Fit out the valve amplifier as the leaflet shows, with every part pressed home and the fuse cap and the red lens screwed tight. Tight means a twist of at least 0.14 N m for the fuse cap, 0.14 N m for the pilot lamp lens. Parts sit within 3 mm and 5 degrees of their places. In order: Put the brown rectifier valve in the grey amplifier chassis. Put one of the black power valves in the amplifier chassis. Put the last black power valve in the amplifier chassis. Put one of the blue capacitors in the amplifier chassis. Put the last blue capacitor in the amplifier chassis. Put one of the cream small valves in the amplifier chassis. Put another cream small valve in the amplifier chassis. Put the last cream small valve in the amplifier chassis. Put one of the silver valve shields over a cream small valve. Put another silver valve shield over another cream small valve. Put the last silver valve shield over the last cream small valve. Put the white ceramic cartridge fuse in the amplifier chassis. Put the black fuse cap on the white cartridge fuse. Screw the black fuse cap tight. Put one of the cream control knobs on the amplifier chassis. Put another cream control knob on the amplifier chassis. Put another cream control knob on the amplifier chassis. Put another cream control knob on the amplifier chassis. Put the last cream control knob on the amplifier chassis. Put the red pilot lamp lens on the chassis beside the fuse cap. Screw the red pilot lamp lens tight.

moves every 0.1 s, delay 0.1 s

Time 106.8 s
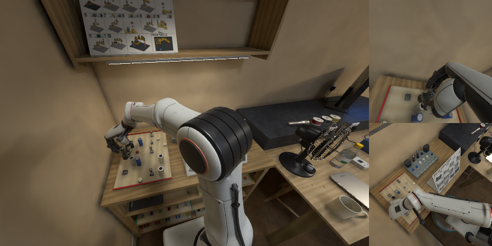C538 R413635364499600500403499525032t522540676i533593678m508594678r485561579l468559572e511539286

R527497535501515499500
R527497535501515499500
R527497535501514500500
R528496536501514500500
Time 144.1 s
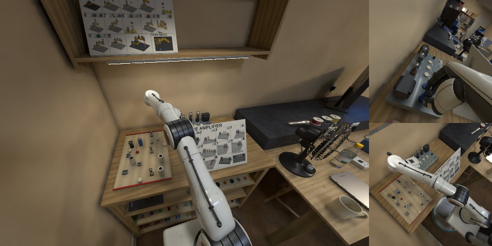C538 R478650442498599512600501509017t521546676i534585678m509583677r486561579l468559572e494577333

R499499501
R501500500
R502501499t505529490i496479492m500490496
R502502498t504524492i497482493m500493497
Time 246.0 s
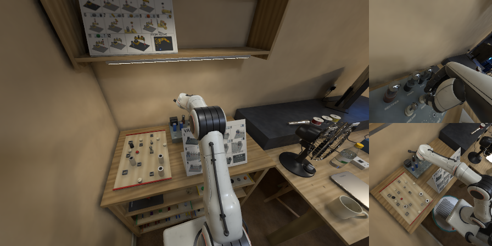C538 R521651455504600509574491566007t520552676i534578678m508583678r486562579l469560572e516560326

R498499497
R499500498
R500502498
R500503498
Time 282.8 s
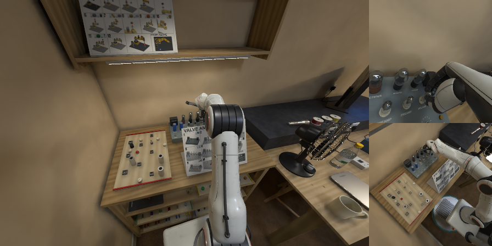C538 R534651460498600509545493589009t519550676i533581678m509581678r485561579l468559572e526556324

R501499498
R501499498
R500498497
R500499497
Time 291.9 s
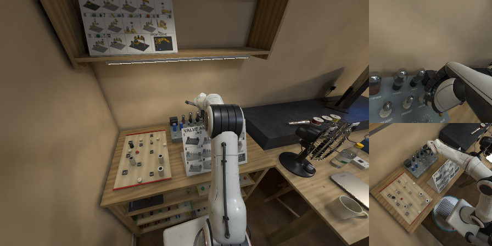C538 R536651457498600509550493586009t522549677i534581678m509578678r485561579l468559572e527556322

R500505499
R499504499
R499503498t503529489
R498502497
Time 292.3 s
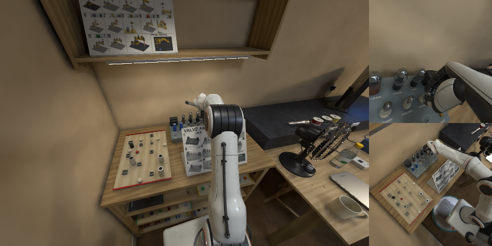C538 R534651458498600509550493586009t522549677i534581678m509578677r485561579l468559572e525556324

R497502498
hold
R498500499
R499501499
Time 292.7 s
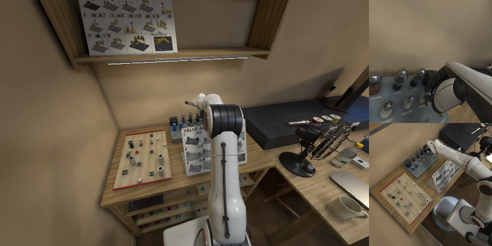C538 R534651458498600509550493586009t522549677i534581678m509578677r485561579l468559572e525556323

R499502499
R499503498
R499504498
R499504499
R498503499
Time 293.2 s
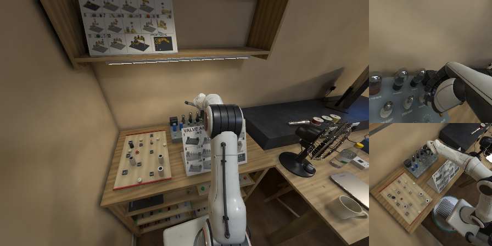C538 R534651458498600509550493586009t522549677i534581678m509578677r485561579l468559572e525556323

R497502500
R498502499t501529489m500495498
R499503498
R500504498
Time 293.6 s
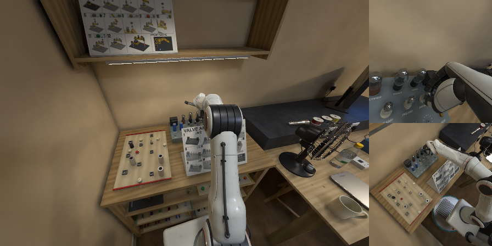C538 R534651459498600509550493586009t522549677i534581678m508578677r485561579l468559572e525556324

hold
hold
hold
R498502500
R499502500
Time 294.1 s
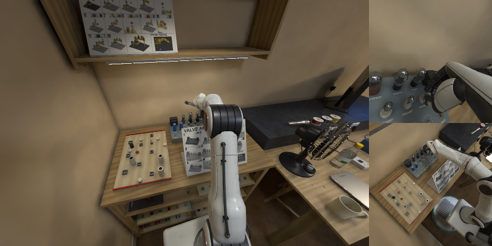C538 R534651459498600509550493586009t522549677i534581678m508578677r485561579l468559572e525556324

hold
R500503498
hold
hold
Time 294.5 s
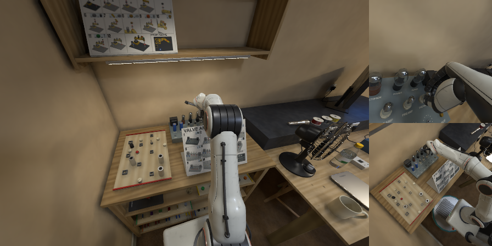C538 R534651459498600509550493586009t522549677i534581678m508578677r485561579l468559572e525556324

R499502500
R499501500
R500501499
R500502499
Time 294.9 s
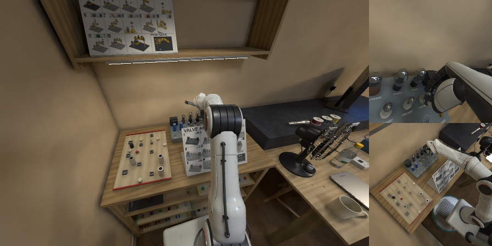C538 R534651459498600509550493586009t522549677i534581678m508578677r485561579l468559572e525557324

hold
R500503499
Rt500529490
R500502500
hold
R501502499
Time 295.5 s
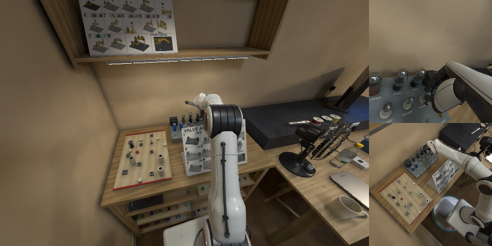C538 R534651459498600509550493586009t521549677i533581678m508578677r485561579l468559572e525557324

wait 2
R500503499
hold
R501501500
R501501499
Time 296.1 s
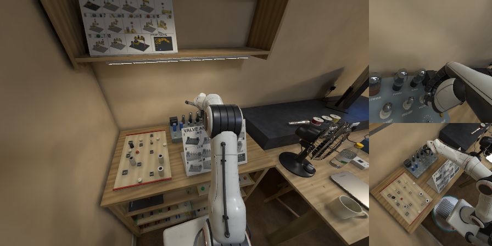C538 R534651459498600509550494586009t521549677i533581678m508578677r485561579l468559572e525557324

hold
R501502499
R501503499
hold
hold
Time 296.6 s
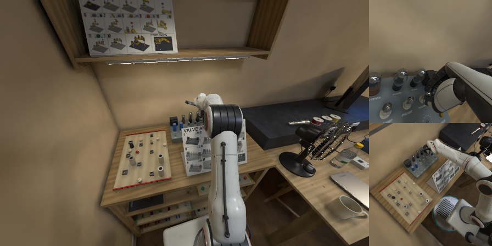C538 R534651459498600509550494586009t521549677i533581678m508578678r485561579l468559572e525557324

R502502499
R502501499
R502500499
R502500498
hold
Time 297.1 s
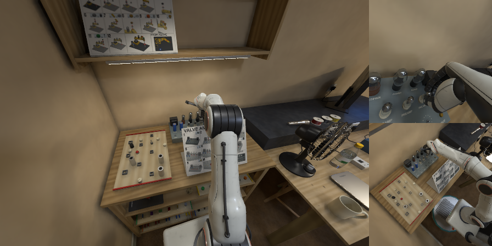C538 R536651458498600509550494586009t521549677i533581678m508578678r485561579l468559572e527557323

R501499498
R501498497
R501500498
R501501499
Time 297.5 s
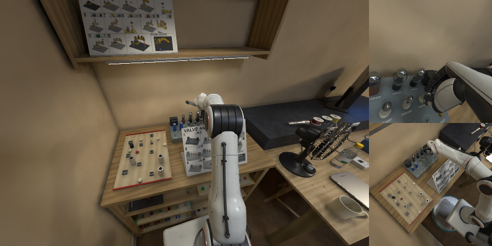C538 R536651457497600509550494586009t521550677i533581678m508579678r485561579l468559572e527556322

R500503499
R500504499
hold
R500504498
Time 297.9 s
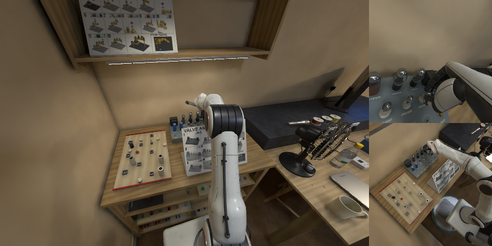C538 R534651459497600509550493586009t521549677i533581678m508578678r485561579l468559572e526556324

R499502497
hold
R499502498t499528489m500496498
R497500498
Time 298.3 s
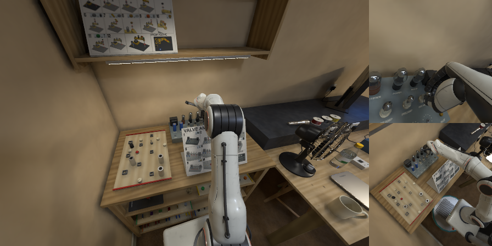C538 R536651457498600509550493586009t521549677i533581678m508579678r485561579l468559572e527556322

R497501498
hold
R497499499
R497500499
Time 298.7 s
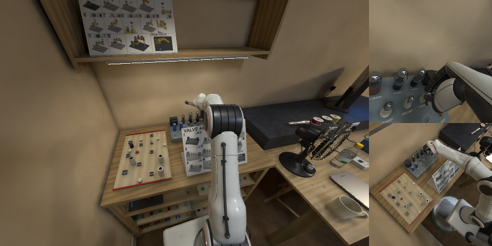C538 R535651457498600509550493586009t521550677i533581678m508579678r485561579l468559572e527556322

R497502499
R498503498
R499504498
hold
R499505498
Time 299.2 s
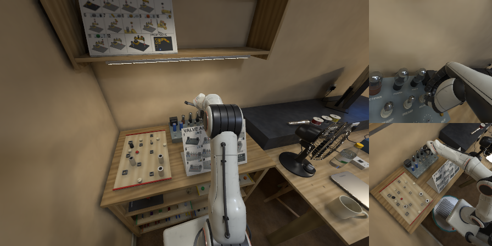C538 R533651458498600509550493586009t521550677i533581678m508579677r485561579l468559572e525556323

R499505499
hold
R498504498
R497503499
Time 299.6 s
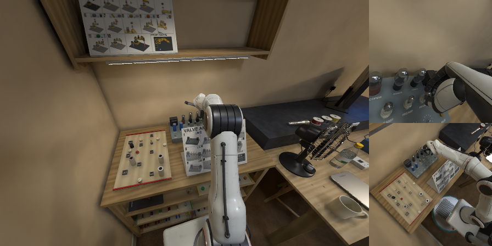C538 R534651459498600509550493586009t521550677i533581678m508579677r485561579l468559572e525556324

hold
R497501500
R499501499
hold
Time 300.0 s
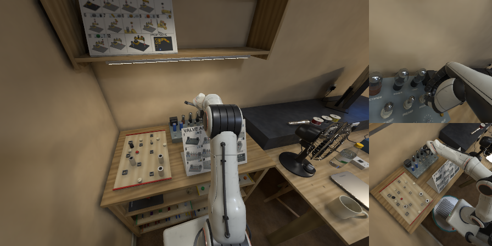C538 R533651459498600509550493586009t521550677i533581678m508579677r485561579l468559572e525556324

R499502499
R499503499
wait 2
R500502500
R499502501
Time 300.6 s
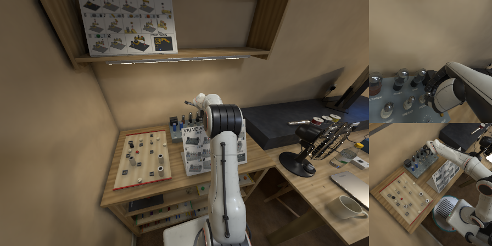C538 R533651459498600509550493586009t521550677i533581678m508579677r485561579l468559572e525556324

R499501501
R501500499
hold
hold
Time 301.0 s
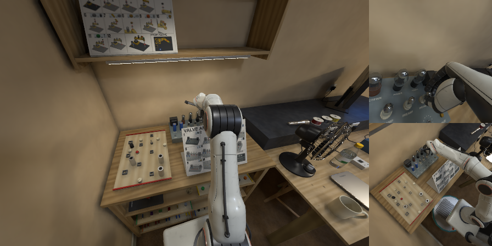C538 R534651459498600509550494586009t520550676i533581678m508579678r485561579l468559572e525557324

R500499498
R501500498
R501501498
R500502499
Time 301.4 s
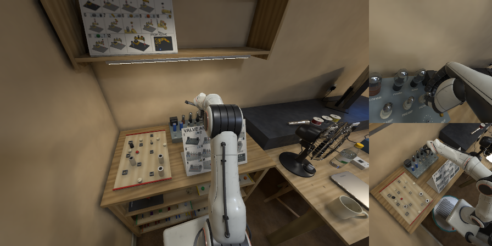C538 R535651458498600509550494586009t520550676i533581678m508579678r485561579l468559572e527556323

R500502499
R500503499
R500502498
R500501498
R500501499
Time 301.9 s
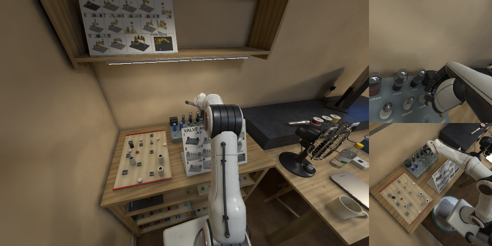C538 R534651459498600509550493586009t520550676i533581678m508579678r485561579l468559572e525556324

R499500499
hold
R500500499
R500499499
hold
R499500498t501528490m500494498
